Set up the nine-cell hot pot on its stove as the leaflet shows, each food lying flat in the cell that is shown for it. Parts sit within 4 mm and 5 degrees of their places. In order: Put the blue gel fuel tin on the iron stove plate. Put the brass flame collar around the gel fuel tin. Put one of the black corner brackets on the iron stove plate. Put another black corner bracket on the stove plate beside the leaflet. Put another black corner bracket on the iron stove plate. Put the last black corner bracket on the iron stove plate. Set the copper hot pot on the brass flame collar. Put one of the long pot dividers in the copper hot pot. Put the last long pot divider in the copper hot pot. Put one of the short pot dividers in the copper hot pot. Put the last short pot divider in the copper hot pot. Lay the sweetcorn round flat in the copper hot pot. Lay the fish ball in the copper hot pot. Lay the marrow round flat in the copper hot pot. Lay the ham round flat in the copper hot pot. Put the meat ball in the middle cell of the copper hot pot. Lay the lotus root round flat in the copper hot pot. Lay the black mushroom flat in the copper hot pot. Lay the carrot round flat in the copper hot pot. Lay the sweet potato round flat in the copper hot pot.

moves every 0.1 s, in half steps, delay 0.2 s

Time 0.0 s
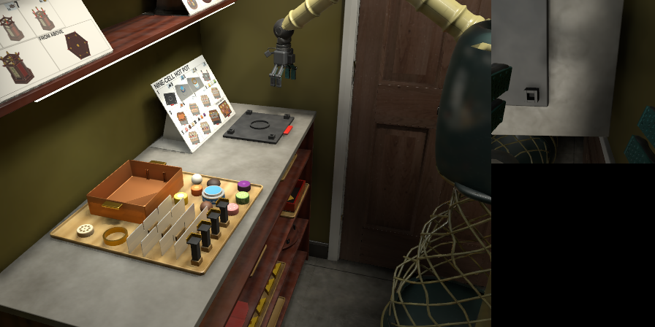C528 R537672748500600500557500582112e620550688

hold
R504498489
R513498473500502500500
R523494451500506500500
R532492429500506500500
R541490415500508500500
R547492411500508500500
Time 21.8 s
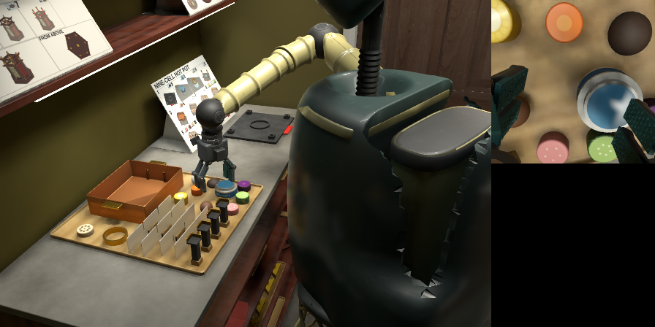C528 R471692571500600500579500561092e562602642

R515500512500466500500e521500506
R513500511500466500500e519502505
R513500511500464500500e519506505
R513500511500464500500
R513500511500466500500
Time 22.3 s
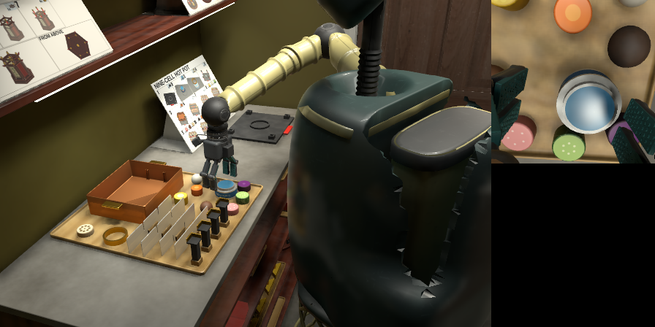C528 R475691574500600499554500584092e568602644

R511500511501470498500
R508500507501478498500e508502501
R505500504500484500500e511508504
R504500501
hold
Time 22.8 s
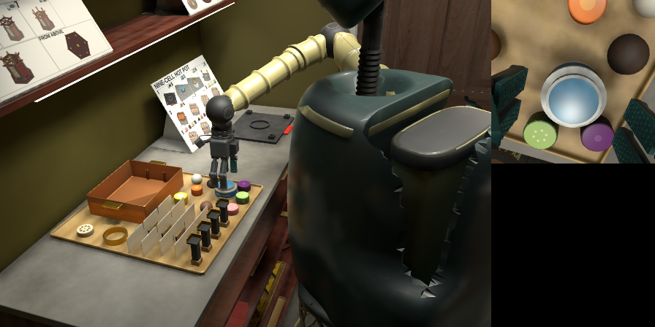C528 R478692577501600500527500596092e572602644

hold
hold
R499514497
R500530496502498501500
R499536497
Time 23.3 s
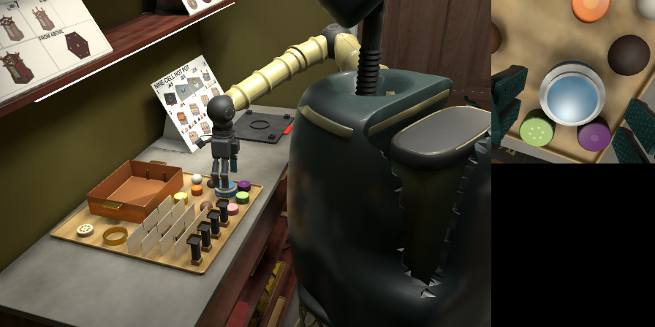C528 R478692577500600499523500597092e573603645

R498534499e495522502
R500524500
R502514501
R500504500
hold
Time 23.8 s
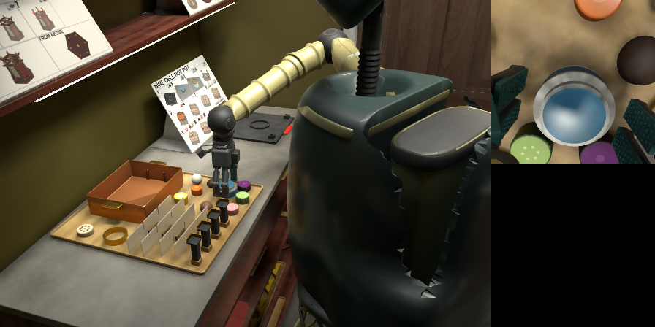C528 R478700577500600500522500597092e571607645

R498500499500500500472
R500500500
hold
hold
hold
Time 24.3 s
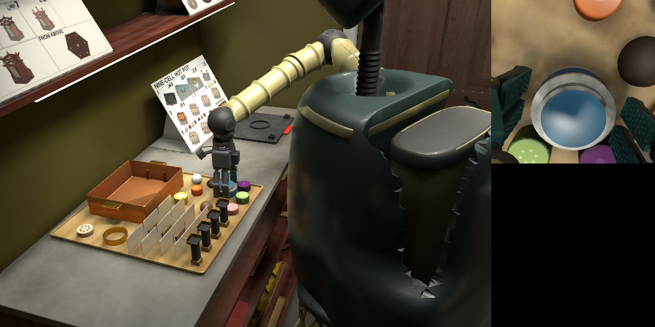C528 R478701577500600500522500597077e571607645

hold
R498496499
R499480502500500500490
R502462507500502500500
R507456526500504500500e535482505
R515460551500506500500e555490508
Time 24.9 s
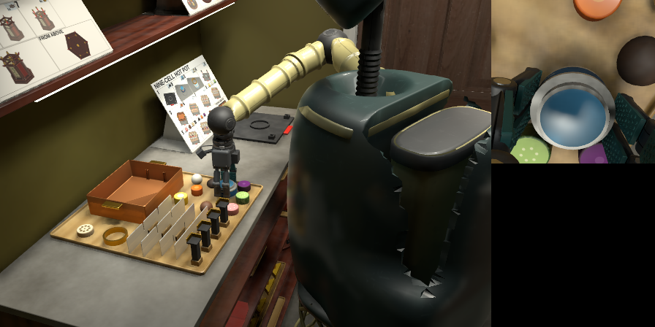C528 R478699577500600500522500597070e571606645

R518474580500508500500e569494510
R521490596500510500500e572500509
R520498602500512500500e569502505
R520498604501512498500e565502504
R521498605501512498500e557508503
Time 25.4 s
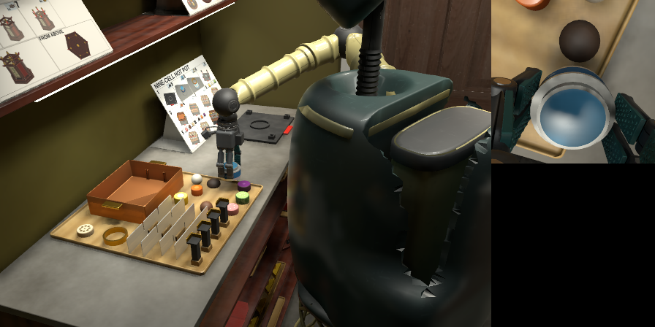C528 R482691593500600500529500596070e586604647

R522498603502512501500e559508502
R524500604502512501500e554504499
R526500604502512501500e552508499
R525496602502512501500e546506498
R524498597503512499500e533504498
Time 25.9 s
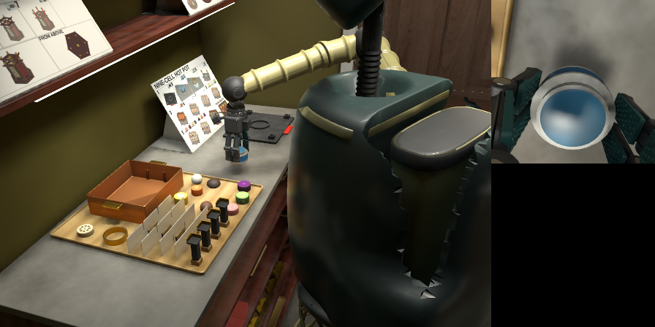C528 R489691623500600499540501592070e603606647

R524498599503512499500e533506498
R524498599500512500500e529510498
R526498600500512500500e522506498
R526496600502510501500e516500498
R524496599503510499500e513506499
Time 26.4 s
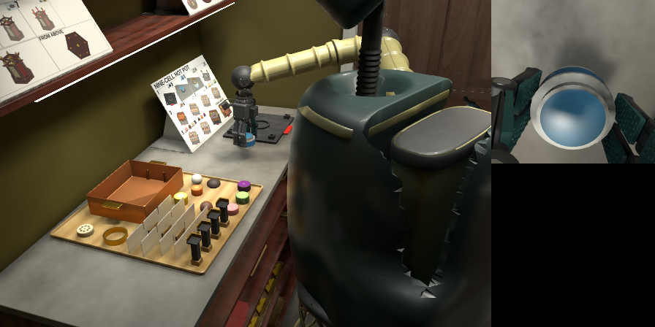C528 R496691651500600499550501587070e613608647

R523498601503512499500
R521500600502512501500
R519498600502512501500
R524498599503512499500e490510503
R524500597503512499500e490514503
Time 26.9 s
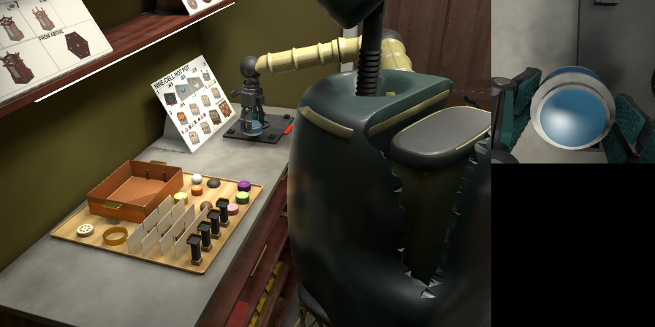C528 R502691679500600499559501581070e616609647

R524506593502510501500e483512504
R519508583502508501500e479512505
R512512558503506499500
R504514534503504499500
R501508513
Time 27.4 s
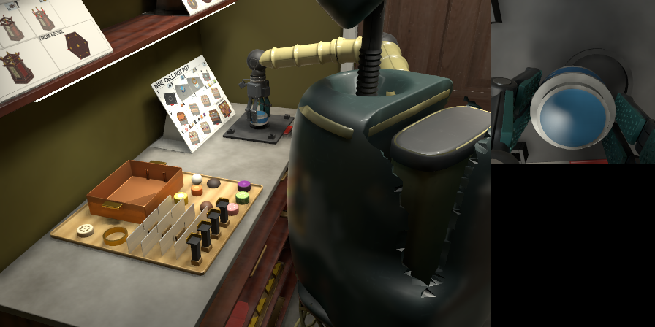C528 R509692706500600499567501574070e612612647

R499502502
hold
hold
hold
hold
R497496497
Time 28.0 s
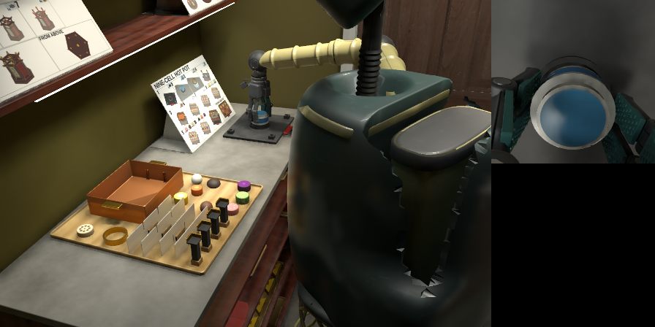C528 R510695711500600500568500573070e610613648

hold
R499496497
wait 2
R501504498
R501512496499502502500
R501514496
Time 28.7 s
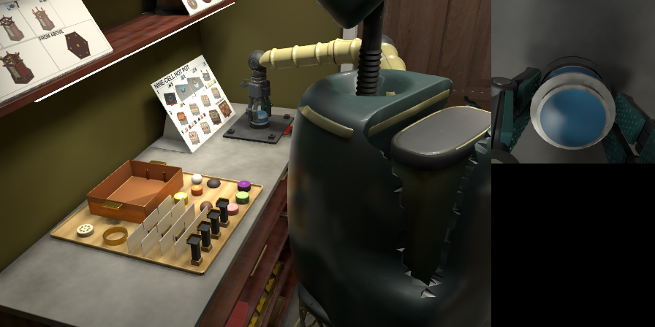C528 R510694711500600500568500573070e610613648

R499512497
R498510499
hold
R501500498
hold
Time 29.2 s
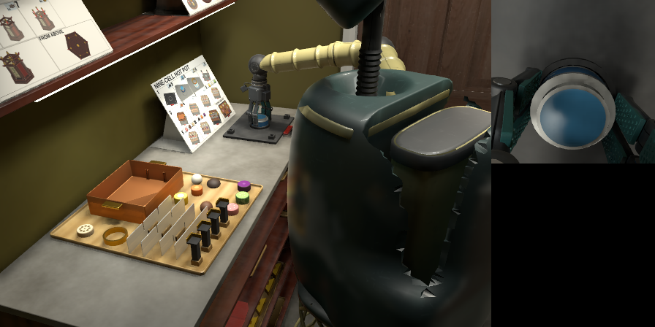C528 R510698710500600499569501572070e610614648

hold
hold
R498500499500500500514
R498500499500500500512
hold
hold
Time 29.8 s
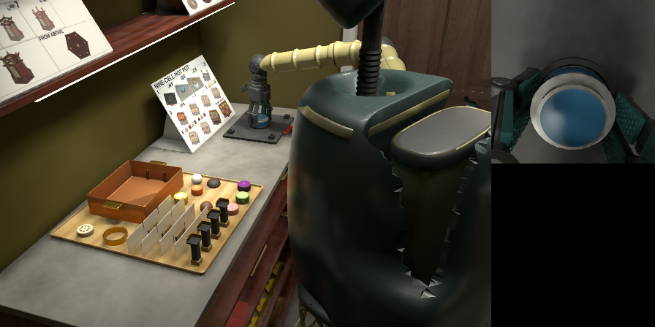C528 R510698710500600500569501572073e610614648

R501486498
R500468496
R493450484e507484498
R482442469e505480498
R470448450500498500500e501478498
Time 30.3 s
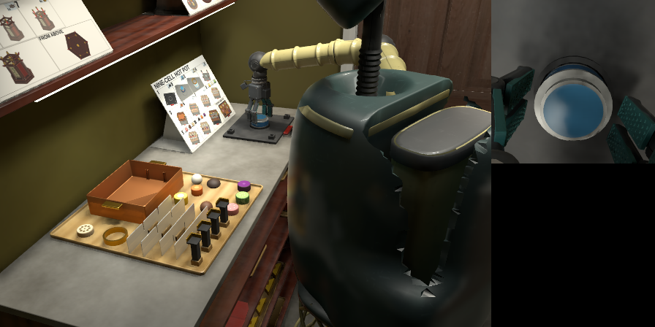C528 R510694710499600500569501572082e610613648

R458464426e499478497
R451482410e492484499
R447492409500498500500e485490501
R447498409e480492501
R446498408498498499500e471494502
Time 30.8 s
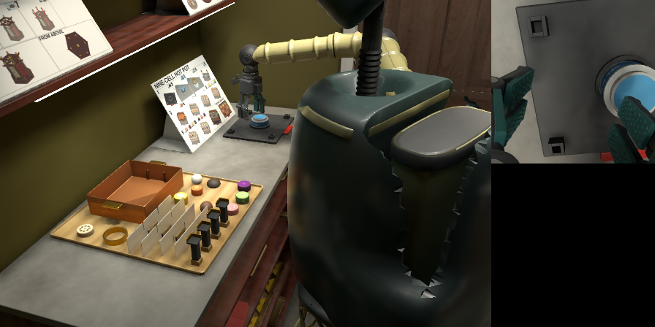C528 R500684692499600500568500573082e611608647

R446498408e465492501
R444498407498498499500e463492501
R444498407500498500508e457492500
R444502407500498500500e455492500
R444502407e453494499
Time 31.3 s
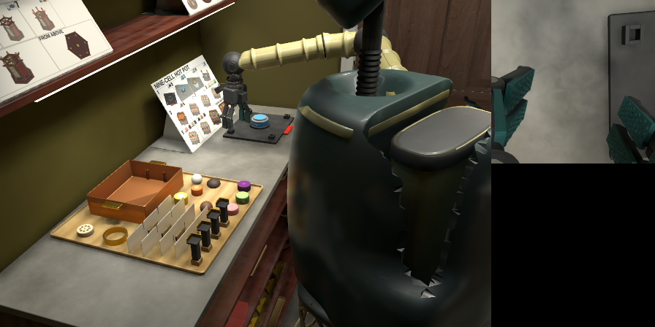C528 R485684667500600500567500574082e603605647

R446500408497498501500e449492498
R446498406497496501500e446490496
R446496408e442492495
R446496406500498500500e436492492
R448498407e439492491
